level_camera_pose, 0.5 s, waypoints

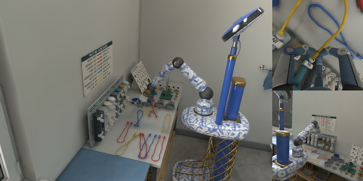R 36 1054 1889, -47 87 13, 1 16 -99, 7, tips 0 -15 132, 8 7 130, -4 8 131. Base. Camera 1158, 1 43 90, 100 -2 0
R509763722453587513501516401007t500500500i500500500m500500500 B500500500

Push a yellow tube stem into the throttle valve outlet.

R495773731448584515486509401017t500525480i475483471m522481469
